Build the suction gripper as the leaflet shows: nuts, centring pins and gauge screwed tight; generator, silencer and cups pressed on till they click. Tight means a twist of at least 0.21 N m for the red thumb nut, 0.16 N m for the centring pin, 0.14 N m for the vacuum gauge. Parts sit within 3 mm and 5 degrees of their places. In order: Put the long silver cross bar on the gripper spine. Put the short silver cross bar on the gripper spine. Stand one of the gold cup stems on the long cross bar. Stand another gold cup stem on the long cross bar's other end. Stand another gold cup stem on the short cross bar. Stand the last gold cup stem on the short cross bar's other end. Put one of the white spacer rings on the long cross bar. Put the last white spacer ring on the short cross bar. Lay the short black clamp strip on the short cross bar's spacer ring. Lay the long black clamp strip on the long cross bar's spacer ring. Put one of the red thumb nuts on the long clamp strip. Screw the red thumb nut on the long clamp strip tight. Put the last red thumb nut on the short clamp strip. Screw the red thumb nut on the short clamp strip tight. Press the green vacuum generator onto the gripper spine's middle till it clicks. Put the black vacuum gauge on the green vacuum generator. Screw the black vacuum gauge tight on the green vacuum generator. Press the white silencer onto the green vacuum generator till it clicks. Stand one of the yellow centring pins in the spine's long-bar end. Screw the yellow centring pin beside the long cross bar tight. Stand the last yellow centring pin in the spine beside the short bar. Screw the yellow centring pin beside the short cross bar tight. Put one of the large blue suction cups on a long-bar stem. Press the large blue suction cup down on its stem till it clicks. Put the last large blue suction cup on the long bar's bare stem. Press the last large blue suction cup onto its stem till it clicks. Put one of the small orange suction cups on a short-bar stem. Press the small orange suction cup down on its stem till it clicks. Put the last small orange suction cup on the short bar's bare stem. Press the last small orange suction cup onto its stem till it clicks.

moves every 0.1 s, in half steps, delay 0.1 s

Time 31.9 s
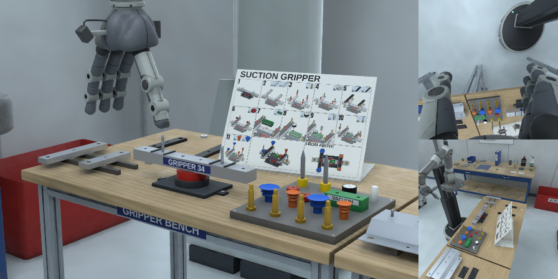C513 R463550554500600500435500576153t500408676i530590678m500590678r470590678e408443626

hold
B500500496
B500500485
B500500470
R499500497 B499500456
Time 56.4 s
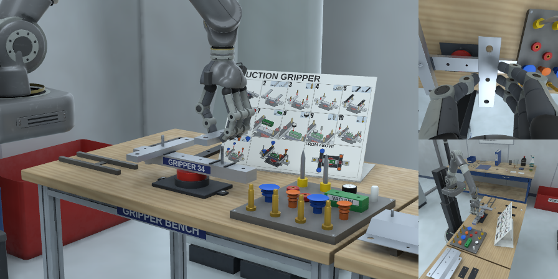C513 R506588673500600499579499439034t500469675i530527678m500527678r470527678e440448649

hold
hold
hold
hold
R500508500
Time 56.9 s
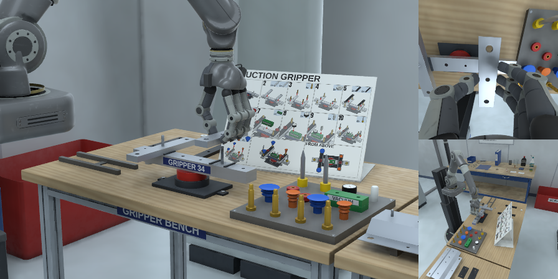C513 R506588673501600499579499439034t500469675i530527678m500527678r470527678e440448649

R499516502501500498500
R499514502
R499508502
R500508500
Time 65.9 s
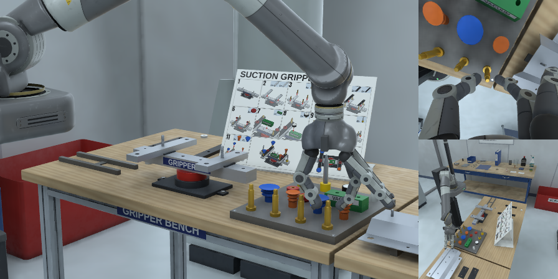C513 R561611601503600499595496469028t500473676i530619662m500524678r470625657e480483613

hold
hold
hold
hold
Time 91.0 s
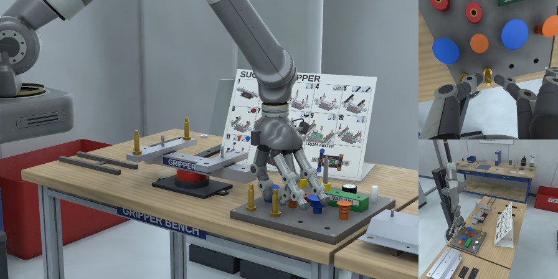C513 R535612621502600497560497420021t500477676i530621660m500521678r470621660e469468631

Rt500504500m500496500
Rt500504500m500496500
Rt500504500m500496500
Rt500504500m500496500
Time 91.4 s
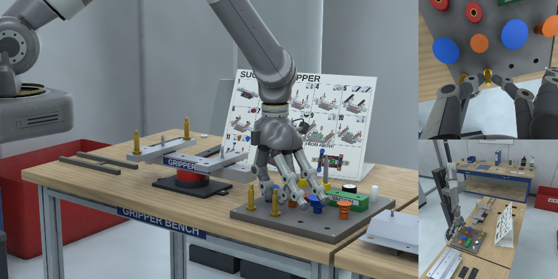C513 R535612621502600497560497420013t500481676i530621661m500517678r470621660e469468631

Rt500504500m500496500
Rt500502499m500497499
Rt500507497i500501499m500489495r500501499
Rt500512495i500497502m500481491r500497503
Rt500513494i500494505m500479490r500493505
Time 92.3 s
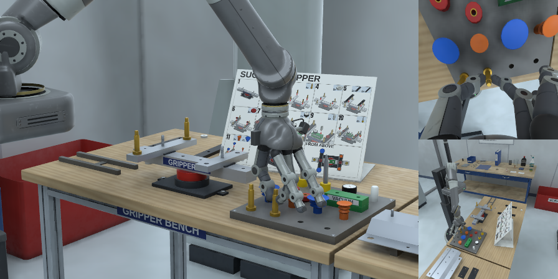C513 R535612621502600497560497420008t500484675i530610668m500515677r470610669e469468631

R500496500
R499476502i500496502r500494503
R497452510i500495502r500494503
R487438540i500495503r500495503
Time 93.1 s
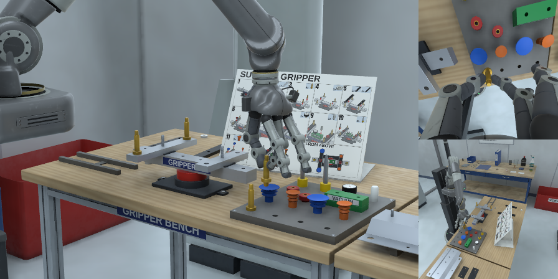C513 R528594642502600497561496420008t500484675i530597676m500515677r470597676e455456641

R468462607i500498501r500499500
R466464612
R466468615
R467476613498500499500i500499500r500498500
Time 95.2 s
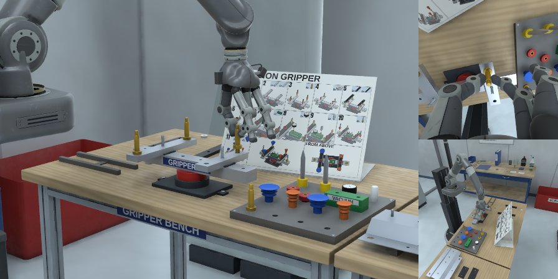C513 R515590687503600496561495421008t500484675i530594676m500515677r470594676e445457661

hold
hold
hold
hold
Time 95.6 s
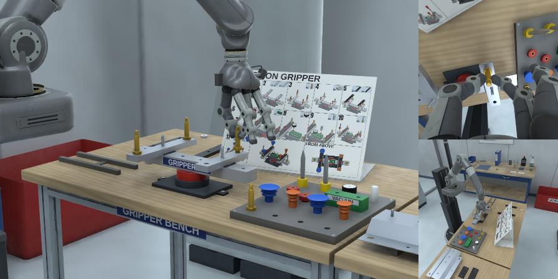C513 R515590687503600496561495421008t500484675i530594676m500515677r470594676e445457661

R498508499
R498516499
R500512500
hold
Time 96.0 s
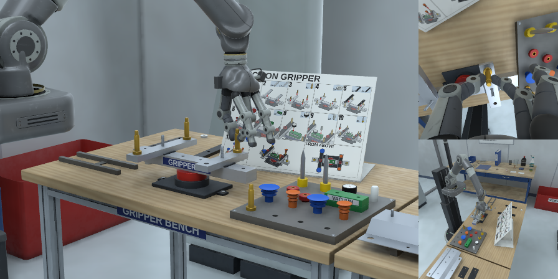C513 R515593687503600496561495421008t500484675i530594676m500515677r470594676e445458661

hold
Rt500509496m500485494
R500502500t500503499m500495498
Rt500499500m500501500
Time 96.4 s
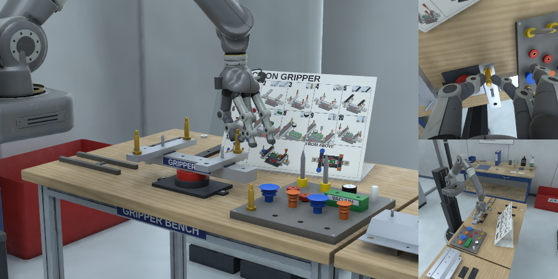C513 R515593687503600496561495421009t500483675i530594676m500515677r470594676e445458661

Rt500498500m500502500
Rt500497500m500503500
Rt500496500m500504500
Rt500492500i500514493m500507500r500514493
Ri500520489r500517491
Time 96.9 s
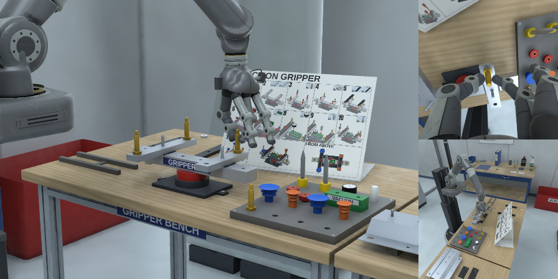C513 R515593687503600496561495421018t500479675i530597675m500520678r470596675e445458661

Ri500522487r500521488
Ri500516489r500515490
Ri500511491r500512491
Ri500507494r500509493
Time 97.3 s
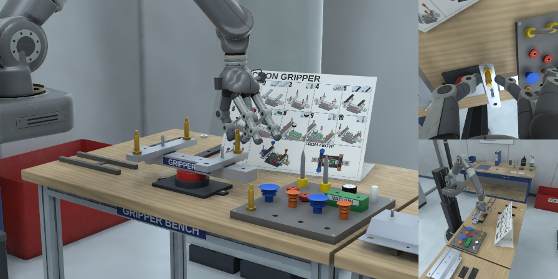C513 R515593687503600496561495421027t500474675i530620661m500524678r470618662e445458661

Rr500506495
Ri500503498
Rr500501499
R500496500
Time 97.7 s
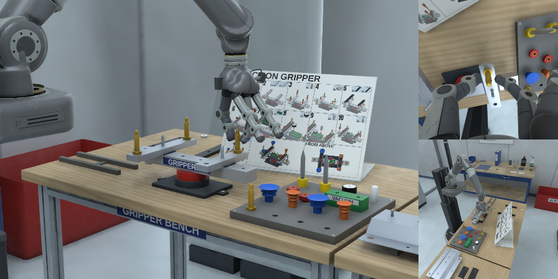C513 R515593687503600496561495421028t500474675i530625657m500524678r470624658e445458661

R500476500
R500456496i500501499
R502446472
R506452445i500502498
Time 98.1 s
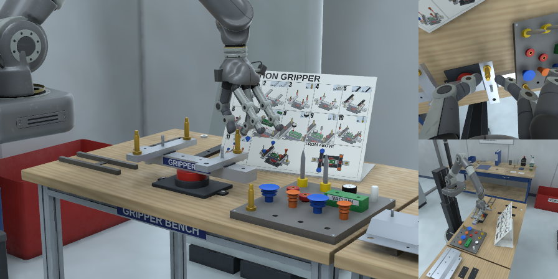C513 R516585684503600496561495421028t500474675i530623659m500524678r470625657e442453658

R510476416
R512504397502500501500
R514520393
R514526393
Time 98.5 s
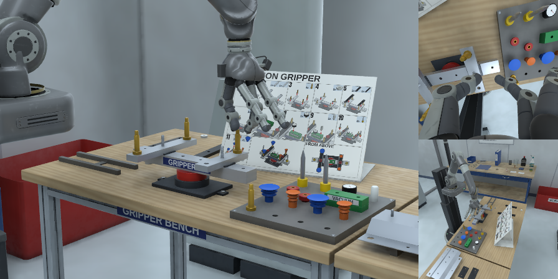C513 R518584660503600497561496421028t500474675i530623659m500524678r470625657e443450648

R512532393499500502500
R511536394
R511542403
R511544418i500503497
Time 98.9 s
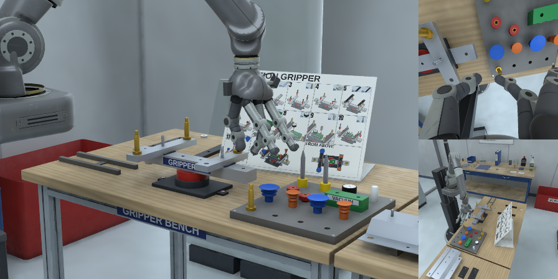C513 R521592640502600497561496421028t500474675i530623659m500524678r470625657e450452640

R506544443500500500500
R501538465
R502526483
R501516494
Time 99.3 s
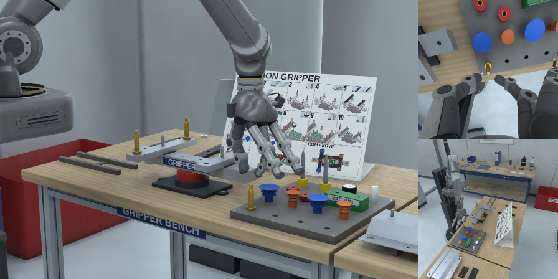C513 R522600631502600497561497421028t500474675i530622659m500524678r470625657e456456637

hold
hold
R500500500
hold
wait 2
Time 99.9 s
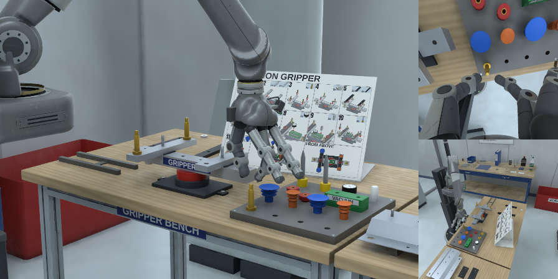C513 R522601631502600497561496421028t500474675i530622659m500524678r470625657e457456637

R500514500
R500528500
R500536500
R500538500
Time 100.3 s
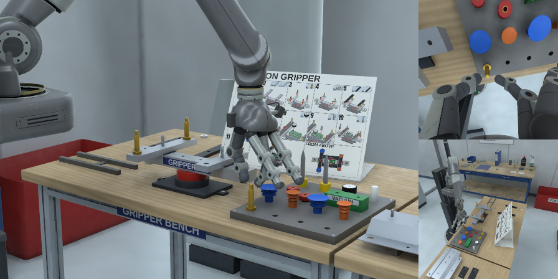C513 R522606631502600497561496421028t500474675i530622659m500524678r470625657e460459637

R500534500
R500524500
R500512500
hold
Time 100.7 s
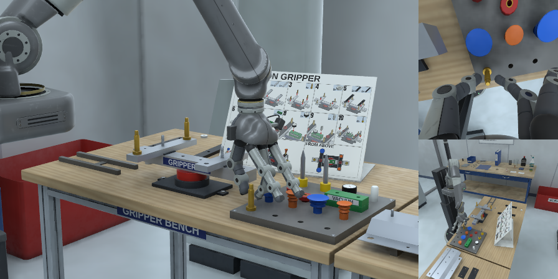C513 R522612631502600497561496421028t500474675i530622659m500524678r470625657e463462637

hold
Rt500503500i500502498m500497500
Rt500504500m500496500
hold
Rt500504500m500496500
Rt500504500m500496500
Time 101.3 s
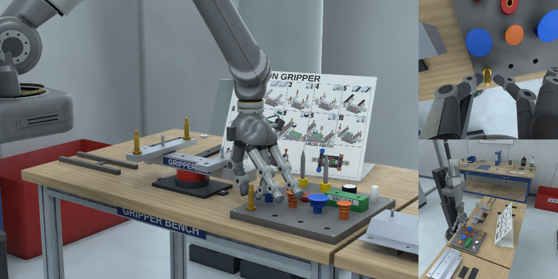C513 R522612631502600497561496421021t500477675i530621660m500521678r470625657e463462637

hold
Rt500504500m500496500
Rt500504500m500496500
Rm500496500
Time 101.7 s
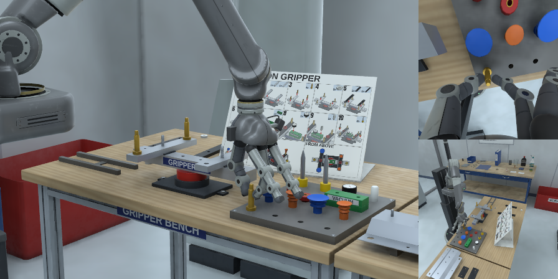C513 R522612631502600497561496421013t500481675i530621660m500517678r470625657e463462637

Rt500499500m500499500
Rt500504498i500502498m500492497r500497502
Rt500509496i500498502m500485493r500493506
Rt500514494i500494505m500480490r500493506
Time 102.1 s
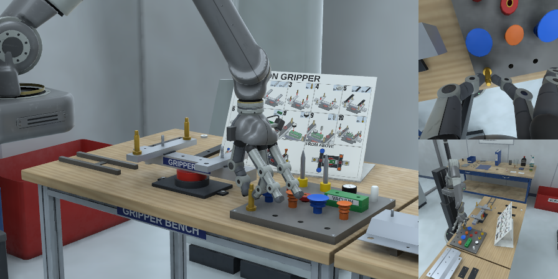C513 R522612631502600497561496421010t500482675i530621661m500515678r470623658e463462637

Ri500492506m500481492r500492506
Ri500491506r500492506
Ri500493505r500492506
Ri500492505m500481492r500492505
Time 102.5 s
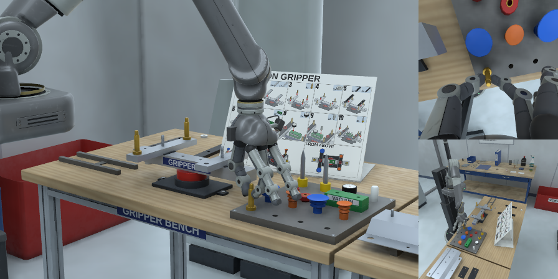C513 R522612631502600497561496421008t500483675i530611668m500514677r470614666e463462637

R500494500i500492505r500492505
R499474502r500492505
R495452506i500495503r500492505
R475432528i500496502r500492504
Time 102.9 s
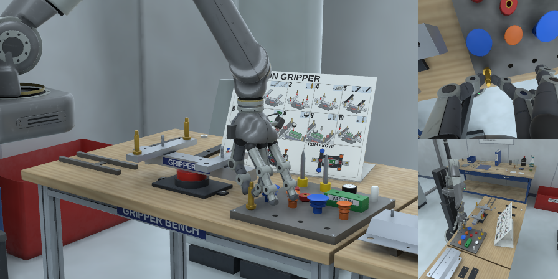C513 R522608631502600497561496421008t500483675i530604672m500514677r470604672e460459637

R455424552
R440428569498500499500
R431438578i500497501r500496501
R430450580498502499500e425460517
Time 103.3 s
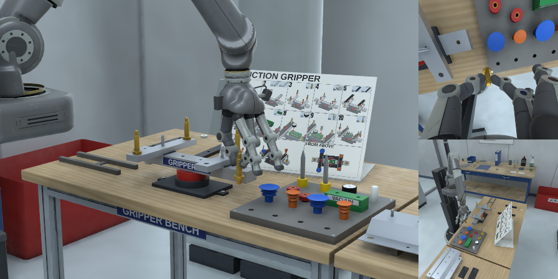C513 R511592643503600497561495421008t500483675i530600674m500514677r470597675e442447642

R432460576i500497501r500498501
R443478563497500501500i500497501
R458496546
R478508527
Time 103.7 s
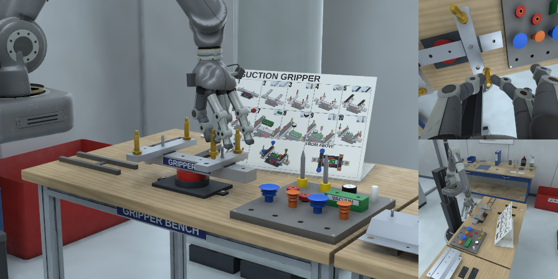C513 R497585658504600495560493420008t500483675i530596676m500514677r470595676e431442645

R492514512
hold
hold
hold
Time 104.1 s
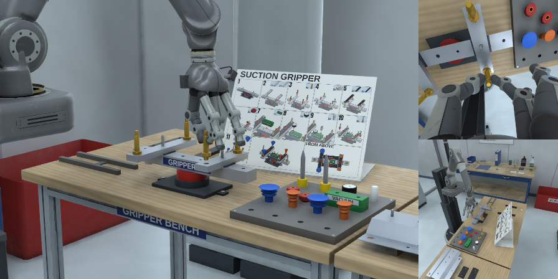C513 R496587661504600495560494420008t500483675i530595676m500514677r470595676e432443647

hold
hold
R499504502
R499508502498498499500
R499510502
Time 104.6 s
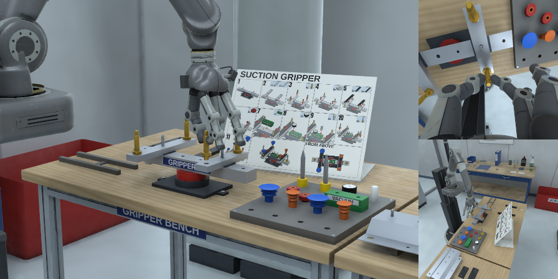C513 R495588661504600495560494420008t500483675i530595676m500514677r470595676e432443647

R500508500
R500508500
R500508500
hold
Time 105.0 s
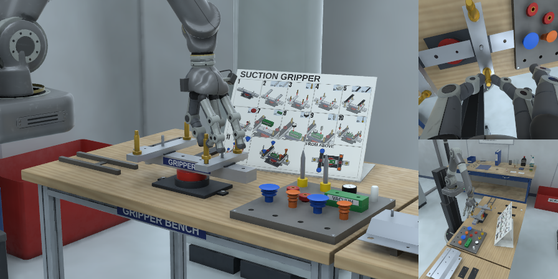C513 R496590661504600494561493421008t500483675i530595676m500514677r470595676e433444648

hold
hold
R500508500
R500516500
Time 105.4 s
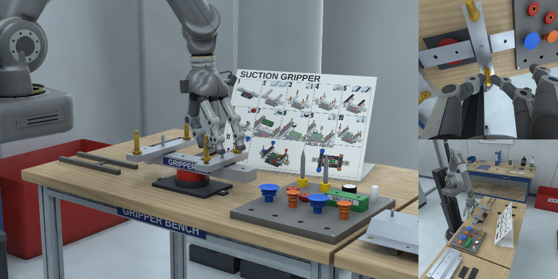C513 R496590661504600494561493421008t500483675i530595676m500514677r470595676e434445649

R500512500
hold
hold
hold
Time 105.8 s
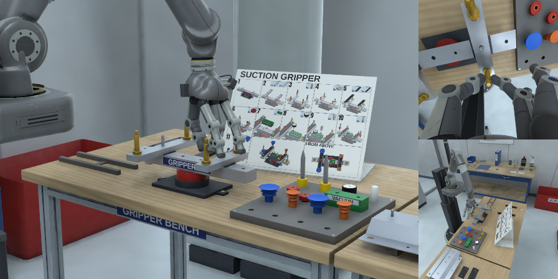C513 R495593661504600494561493421008t500483675i530595676m500514677r470595676e435445649

Rt500509497m500486494
Rt500503499m500495498
Rt500499500m500501500
Rt500498500m500502500
Rt500497500m500503500
Rt500496500m500504500
